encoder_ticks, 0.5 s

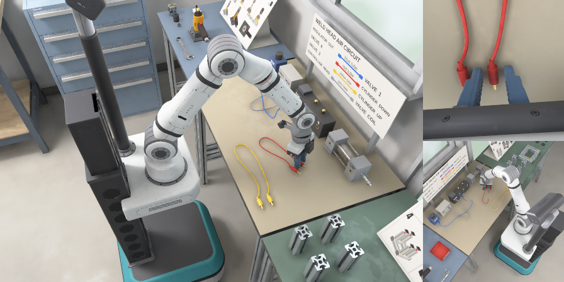R joints 14 28 112 -13 33 57, 554 -150 16, 9 -15 -98, 87 49 0, 28. Torso joints 432. Base. Camera -8 -802 1059, 20 62 -76, 95 -32 -1
2205,2369,3323,1897,2429,2702,28,432,0,0,2048

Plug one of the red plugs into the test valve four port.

2205,2371,3324,1896,2427,2702,0,432,0,0,2048
